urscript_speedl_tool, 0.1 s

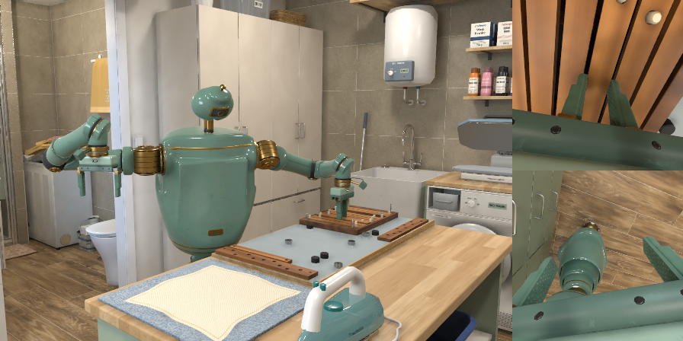R -507 285 1479, 0 100 0, -99 0 14, 110. L 345 451 1828, 0 100 1, -65 1 -76, 27. Base. Camera 497, 0 14 99, 100 0 0

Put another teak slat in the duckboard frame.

speedl(in_tool([0.000, 0.000, 0.000, 0.00, 0.00, 0.00]), a=5) # right
rq_move(0) # right
speedl(in_tool([-0.006, 0.003, 0.005, -0.03, -0.08, 0.00]), a=5) # left
rq_move(160) # left
set_base([0.000, 0.000, 0.00])
